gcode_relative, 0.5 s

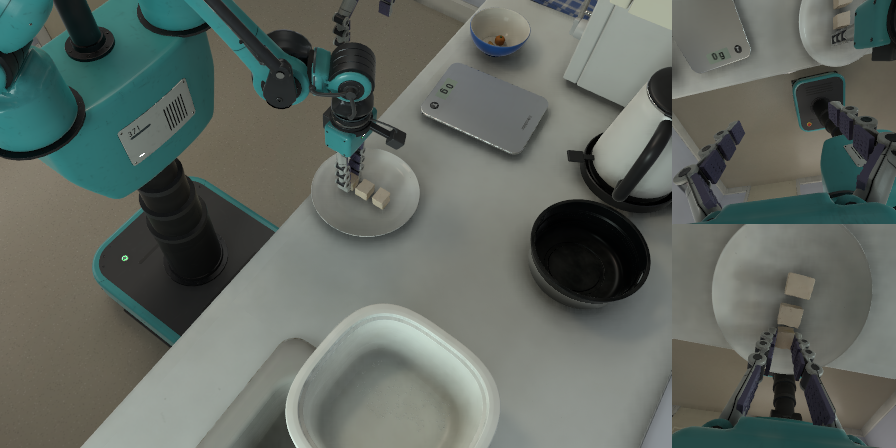R 486 113 31, 0 0 -100, 0 -100 0, 22. L 400 274 205, 0 0 -100, 0 -100 0, 116. Camera 831 -394 878, -31 41 -86, 81 59 -1

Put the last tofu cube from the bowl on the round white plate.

T1 G91 G1 X0.0 Y-0.1 Z0.0 A0.0 B0.0 C0.0 S38.6
T2 G91 G1 X0.0 Y-0.1 Z0.0
